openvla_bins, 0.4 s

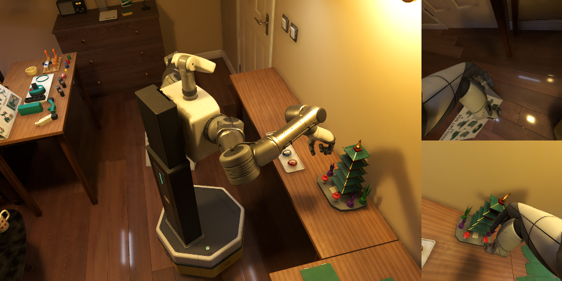R 441 47 1317, 8 73 68, 99 0 -11, 18, tips 15 26 134, 17 75 135, 7 47 80, -11 44 71. L -53 -104 2363, -16 94 29, -46 18 -87, 55, tips 13 -15 134, 25 -86 136, 6 -87 136, -11 -87 131. Base. Camera 1995, -8 -73 -68

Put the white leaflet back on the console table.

128 128 128 128 128 128 44 128 128 128 128 128 128 128 128 128 128 128 128 122 138 140 127 129 132 136 128 128 128 128 128 128 128 128 128 128 128 128 128 128 128
